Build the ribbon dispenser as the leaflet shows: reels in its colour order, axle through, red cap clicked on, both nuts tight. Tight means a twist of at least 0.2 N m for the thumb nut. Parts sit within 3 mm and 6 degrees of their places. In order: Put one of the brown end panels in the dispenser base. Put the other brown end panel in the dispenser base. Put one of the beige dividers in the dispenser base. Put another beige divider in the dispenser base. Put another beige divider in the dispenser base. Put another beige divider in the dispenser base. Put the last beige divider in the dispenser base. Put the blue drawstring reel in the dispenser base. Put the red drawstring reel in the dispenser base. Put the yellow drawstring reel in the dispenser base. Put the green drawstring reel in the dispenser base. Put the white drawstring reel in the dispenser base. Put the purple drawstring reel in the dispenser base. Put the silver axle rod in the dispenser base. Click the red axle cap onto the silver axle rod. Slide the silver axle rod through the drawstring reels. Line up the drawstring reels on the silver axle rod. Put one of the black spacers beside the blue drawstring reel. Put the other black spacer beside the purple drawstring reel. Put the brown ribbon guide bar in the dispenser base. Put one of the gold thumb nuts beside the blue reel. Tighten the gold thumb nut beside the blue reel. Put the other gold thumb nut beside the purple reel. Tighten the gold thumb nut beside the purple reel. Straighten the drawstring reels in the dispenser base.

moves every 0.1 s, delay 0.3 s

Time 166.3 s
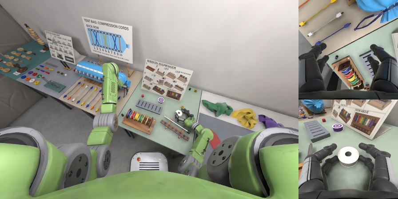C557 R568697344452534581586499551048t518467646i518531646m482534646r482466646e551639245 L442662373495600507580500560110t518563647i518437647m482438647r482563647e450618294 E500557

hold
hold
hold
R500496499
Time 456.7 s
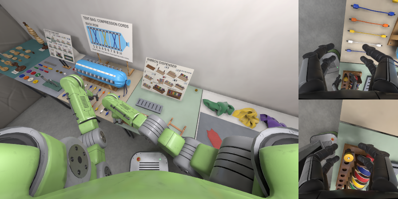C557 R447684328499600499512501599050t518467647i518533647m482533647r482467646e506604281 L398656344487599510528494596070t518543647i518457647m482457647r482543647e440618272 E500557

R501499496500481500500
R501499496500481500500
R502500496500480500500
R502500496500480500500
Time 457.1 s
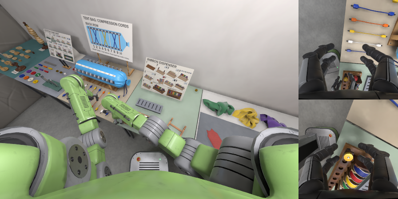C557 R447684327500600500486500599050t518467647i518533647m482533647r482467646e507605280 L398656344487599510528494596070t518543647i518457647m482457647r482543647e440618272 E500557

R502499496500481500500
R503499496500481500500
R503499496500481500500
R502499497500481500500
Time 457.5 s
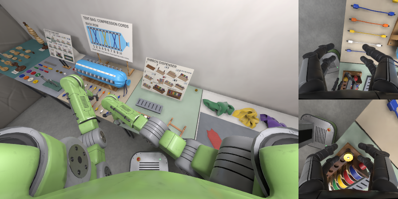C557 R447684325500600500458500591050t518467647i518533647m482533647r482467646e508606279 L398656344487599510528494596070t518543647i518457647m482457647r482543647e440618272 E500557

R503499497500481500500
R503500497500480500500
R503499497500480500500
R503499497500481500500
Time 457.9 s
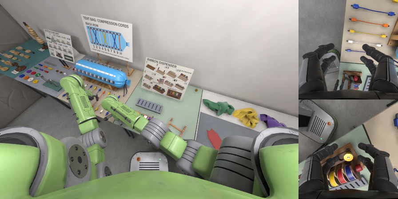C557 R448684324500600500434500575050t518467647i518533647m482533647r482467646e509607278 L398656344487599510528494596070t518543647i518457647m482457647r482543647e440618272 E500557

R503499497500481500500
R503500498500481500500
R504500498500481500500
R504500498500481500500
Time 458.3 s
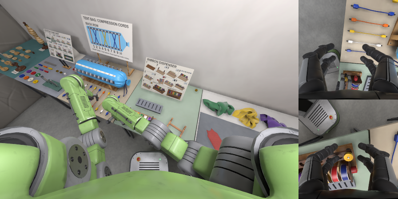C557 R449684324500600500417500555050t518467647i518533647m482533647r482467646e510608278 L398656344487599510528494596070t518543647i518457647m482457647r482543647e440618272 E500557

R504499499500481501500
R504500498500481500500
R504500499500481500500
R504500499500481500500
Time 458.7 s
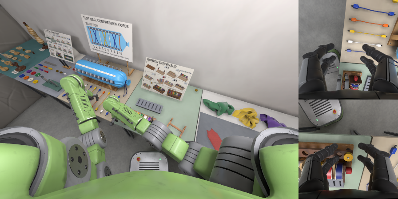C557 R450684323500600500403500525050t518467647i518533647m482533647r482467646e511610277 L398656344487599510528494596070t518543647i518457647m482457647r482543647e440618272 E500557

R503501499500484500500
R503501499501487500500
R502500500501493500500
R502500499500498500500
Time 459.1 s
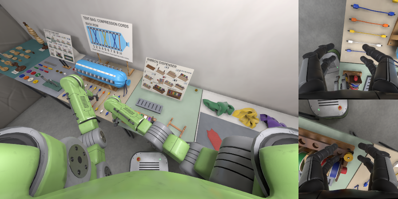C557 R451684323500600499400500498050t518467647i518533647m482533647r482467646e512612276 L398656344487599510528494596070t518543647i518457647m482457647r482543647e440618272 E500557

hold
Rt500503500i500497500m500497500r500502500
Rt500509500i500491500m500492500r500508500
Rt500512500i500487500m500488500r500512500
Rt500513500i500487500m500488500r500512500
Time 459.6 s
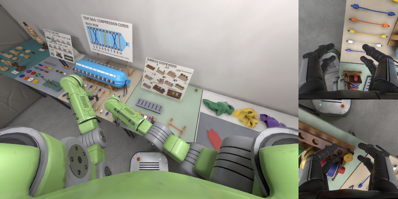C557 R451685323500600500400500492050t518467647i518533647m482533647r482467646e512612276 L398656344487599510528494596070t518543647i518457647m482457647r482543647e440618272 E500557

Rt500506500i500494500m500489500r500511500
Rt500505500i500494500m500495500r500504500
Rm500499500r500504500
Rt500505498i500493497m500494497r500505498
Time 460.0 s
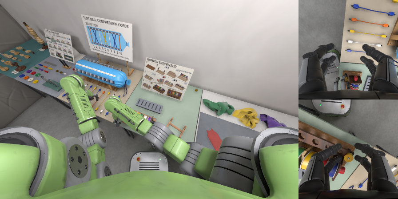C557 R451685323500600500400500492027t518479647i518522647m482523647r482477646e512612276 L398656344487599510528494596070t518543647i518457647m482457647r482543647e440618272 E500557

R501499499500501500500t500509497i500487495m500486495r500512496
R500499499500505500500t500501500i500501500m500496500r500503500
R499499499500510500500t500497501i500504502m500496500r500503500
R498499499500515500500t500495502m500495500
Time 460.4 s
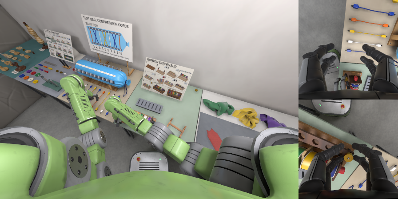C557 R451685323500600500400500492013t518485646i518514646m482520647r482482646e512612276 L398656344487599510528494596070t518543647i518457647m482457647r482543647e440618272 E500557

R498499499500518500500m500494499r500505500
R498500499500519500500
R498500498500520501500m500493498r500506499
R498500498500520501500m500493498r500507498
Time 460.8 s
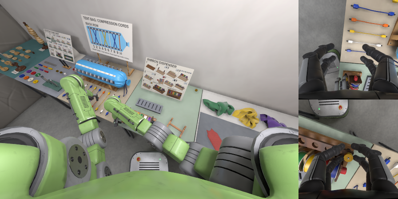C557 R451685323500600500400500506015t518485646i518515646m482520648r482481647e512611277 L398656344487599510528494596070t518543647i518457647m482457647r482543647e440618272 E500557

R498500498500519500500m500493498
R498500498500519500500m500492498r500508498
R498500500500520500500
R498499501500520500500m500491497r500508497
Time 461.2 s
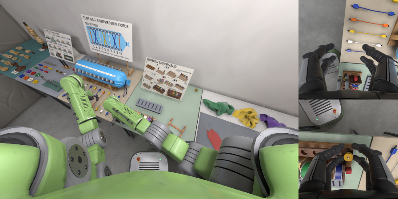C557 R449684323500600500407500538016t518484647i518516647m482519648r482481648e510609277 L398656344487599510528494596070t518543647i518457647m482457647r482543647e440618272 E500557

R499499501500520501500r500509497
R499499501500519501500m500490497
R499499502500519500500m500490496
R499500502500520500500m500489496r500510497
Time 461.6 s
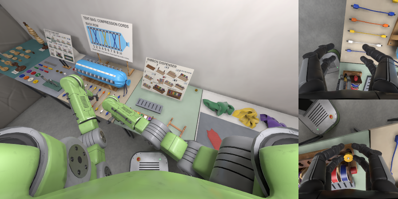C557 R448685324500600500422500563016t518484647i518516647m482518648r482482648e509607278 L398656344487599510528494596070t518543647i518457647m482457647r482543647e440618272 E500557

R499500501500520501500
R498500500500520501500m500489496r500511496
R498499500500520500500m500489496r500511496
R497499500500520500500r500511496
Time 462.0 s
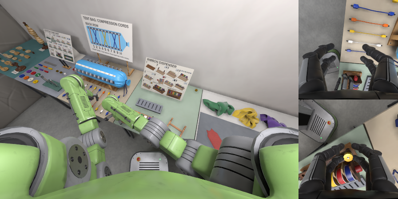C557 R448685325500600500444500583016t518484647i518516647m482518647r482482647e508606279 L398656344487599510528494596070t518543647i518457647m482457647r482543647e440618272 E500557

R497499501500519501500m500488496r500512496
R498499501500519501500
R500498501500520500500
R501498502500520500500m500487495r500513495
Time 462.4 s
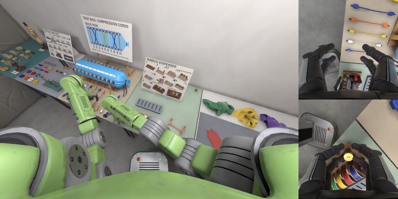C557 R447685326500600499470501595016t518484647i518516647m482518647r482482647e506604280 L397656344487599510528494596070t518543647i518457647m482457647r482543647e439618272 E500557

R501498502500519501500r500513495
R501499501501517501500m500486495r500514495
R502499501501513500500
R501499500500507500500m500485494r500515495
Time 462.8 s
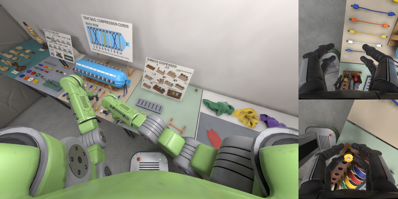C557 R447684327500600499499501600016t518484647i518516647m482518647r482482647e506602281 L398656344487599510528494596070t518543647i518457647m482457647r482543647e440618272 E500557

Rm500484494
Rr500515495
hold
Rt500497500i500503500m500487494r500513495
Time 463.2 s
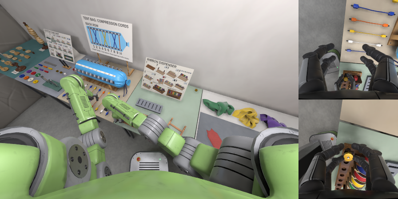C557 R447685328500600500514500599016t518484647i518516647m482518647r482482647e506602282 L398656344487599510528494596070t518543647i518457647m482457647r482543647e439618272 E500557

Rt500492500i500509500m500493495r500507496
Rt500487500i500514500m500500496r500499496
Rt500486500i500514500m500506497r500494497
Ri500510500m500508498r500491498
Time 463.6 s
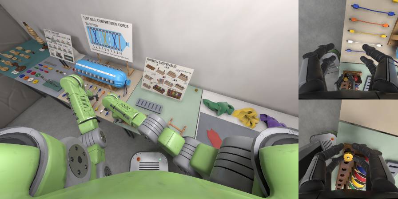C557 R447685328500600499514501599022t518481647i518519647m482518646r482482647e506602282 L398656344487599510528494596070t518543647i518457647m482457647r482543647e440618272 E500557

Rm500510500r500490500
Rm500510503r500491502
Rr500493503
hold
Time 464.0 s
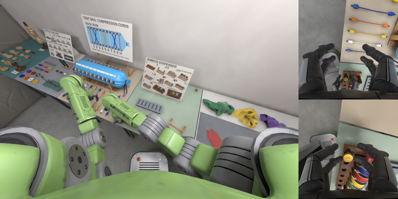C557 R447684328499600500514500599048t518468647i518532647m482524643r482476644e506602282 L398656344487599510528494596070t518543647i518457647m482457647r482543647e440618272 E500557

Rm500502501
R501499499
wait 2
R501498498500495500500e500504499
R501497497500490500500
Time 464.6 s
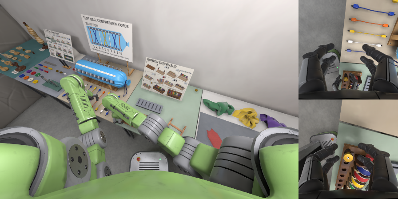C557 R447684328499600500514500599050t518467647i518533647m482533647r482467647e506602282 L398656344487599510528494596070t518543647i518457647m482457647r482543647e440618272 E500557

R501498496500485500500
R501498497500482500500
R502500496500481500500
R501499496500481500500
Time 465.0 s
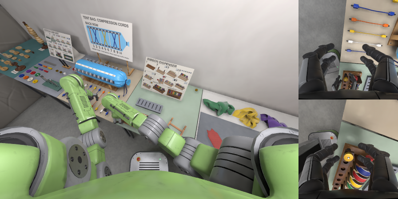C557 R447683327500600500504500600050t518467647i518533647m482533647r482467647e507602281 L398656344487599510528494596070t518543647i518457647m482457647r482543647e440618272 E500557

R501499496500481500500
R502499496500481500500
R502499496500480500500
R502499496501480500500
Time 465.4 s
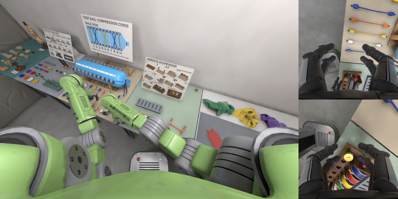C557 R447683326500600499475500597050t518467647i518533647m482533647r482467647e507603280 L398656344487599510528494596070t518543647i518457647m482457647r482543647e440618272 E500557

R503499496500481500500
R503499496500481500500
R502499498500481501500
R503500497500481500500
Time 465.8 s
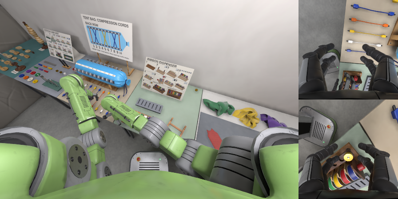C557 R447683325500600500448500585050t518467647i518533647m482533647r482467647e508605279 L398656344487599510528494596070t518543647i518457647m482457647r482543647e440618272 E500557

R504500497500481500500
R503499497500481500500
R504500498500481500500
R504500498500480500500
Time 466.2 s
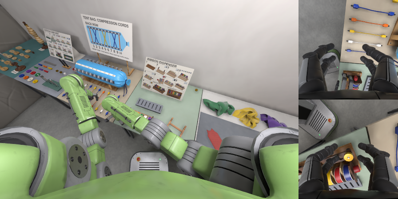C557 R448683324500600500423500564050t518467647i518533647m482533647r482467647e509607278 L398656344487599510528494596070t518543647i518457647m482457647r482543647e440618272 E500557

R504500498500480500500
R504499498500481500500
R504500498500481500500
R503500499500481500500
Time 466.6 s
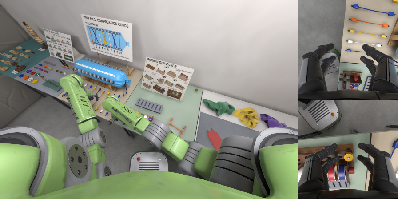C557 R449683323500600500409500542050t518467647i518533647m482533647r482467647e510608277 L398656344487599510528494596070t518543647i518457647m482457647r482543647e440618272 E500557

R504500499500481500500
R504499499501481501500
R503500498501484500500
R503501498500488500500
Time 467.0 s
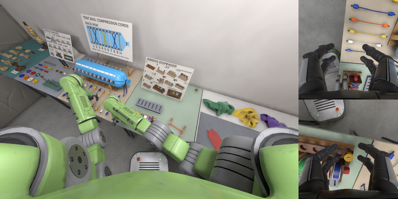C557 R451683323500600499401500511050t518467647i518533647m482533647r482467647e512610277 L398656344487599510528494596070t518543647i518457647m482457647r482543647e440618272 E500557

R502500499500493500500
hold
Re499515501
Rt500503500i500497500m500497500r500503500
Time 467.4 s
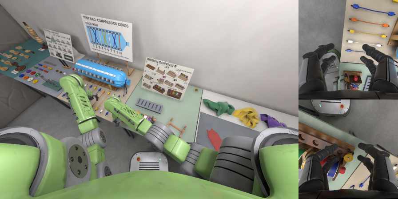C557 R452684323500600500400500492050t518467647i518533647m482533647r482467647e513611276 L398656344487599510528494596070t518543647i518457647m482457647r482543647e440618272 E500557

Rt500509500i500491500m500492500r500509500
Rt500513500i500488500m500488500r500512500
Rt500513500i500488500m500488500r500512500
Rt500502499i500498499m500498499r500502499
Rt500506498i500491498m500492498r500509498
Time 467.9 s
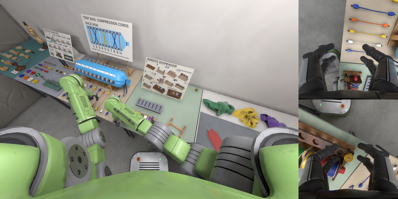C557 R452684323500600500400500492040t518472647i518528647m482529647r482472647e512611276 L398656344487599510528494596070t518543647i518457647m482457647r482543647e440618272 E500557

Rt500512495i500483494m500484494r500517494
Rt500518494i500476491m500476491r500524491
Rr500522491
Rt500506498i500490496
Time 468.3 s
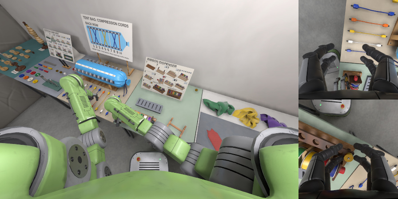C557 R452684323500600500400500492025t518480646i518521646m482521646r482479646e512611276 L398656344487599510528494596070t518543647i518457647m482457647r482543647e440618272 E500557

Rt500503499i500495498m500480492r500519492
R500498499500505500500t500502500i500497499m500482494r500517494
R499498499500511500500t500501499i500499499m500484494r500515494
R498499499500515500500t500500499i500499500m500485495r500514495
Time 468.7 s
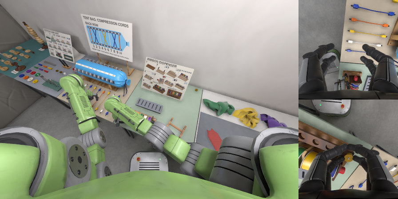C557 R452684323500600500400500492000t518493642i518504641m482519645r482483645e512611276 L398656344487599510528494596070t518543647i518457647m482457647r482543647e440618272 E500557

R498499500500518500500t500492504i500511505m500497501r500502501
R498499500500520501500t500492504m500496501
R498499499500520501500m500495501
R498500498500520500500m500495500r500505500
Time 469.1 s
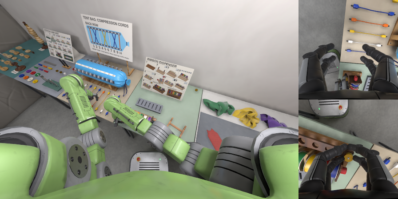C557 R451684323500600500400500505000t518492643i518505641m482519646r482482646e512610276 L398656344487599510528494596070t518543647i518457647m482457647r482543647e440618272 E500557

R498500498500520500500m500495499
R499500499500519500500m500494498r500507498
R499500500500519500500r500507498
R499500500500520500500m500493498r500507498
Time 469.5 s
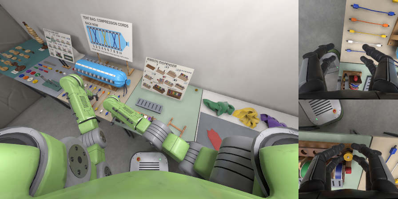C557 R449683323500600500406500534015t518484647i518515646m482518648r482480648e510608277 L398656344487599510528494596070t518543647i518457647m482457647r482543647e440618272 E500557

R499500500500520500500r500508497
R499500501500519500500m500492497
R499500501500519500500r500508497
R499500501500520500500m500491497r500509497
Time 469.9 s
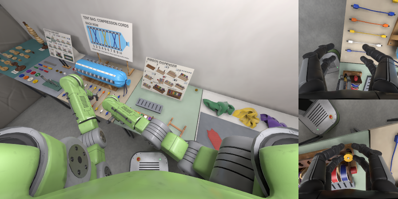C557 R448684324500600500422500563016t518484647i518516646m482519648r482481648e509606278 L398656344487599510528494596070t518543647i518457647m482457647r482543647e440618272 E500557

R499500501500520501500
R498499501500519501500m500490496r500509497
R497499500500519501500m500489496r500509497
R497499500500520500500m500488496r500510497
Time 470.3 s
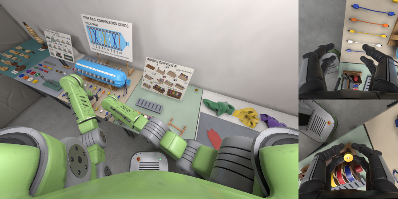C557 R448684325500600500444500583016t518484647i518516646m482519648r482482647e508604279 L398656344487599510528494596070t518543647i518457647m482457647r482543647e440618272 E500557

R497499501500520500500
R499499502500520501500m500486495r500511496
R500499502500520501500m500486495
R501499502500519500500m500485494
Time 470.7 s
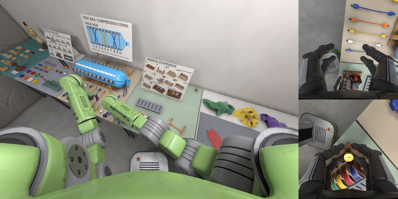C557 R447684326500600500470500595016t518484647i518516646m482520648r482482647e506602280 L397656344487599510528494596070t518543647i518457647m482457647r482543647e439618272 E500557

R501499502500519500500r500512496
R501499501500517500500m500485494
R501499501500513500500m500484494
R500499500500507500500r500513496
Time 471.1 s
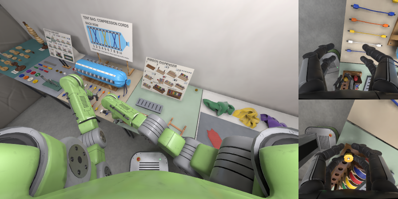C557 R447684327500600499495500600016t518484647i518516646m482519647r482482647e506601281 L398656344487599510528494596070t518543647i518457647m482457647r482543647e440618272 E500557

R500499499501503501500m500483494
Re504523497
Rm500483494r500514495e502522497
hold
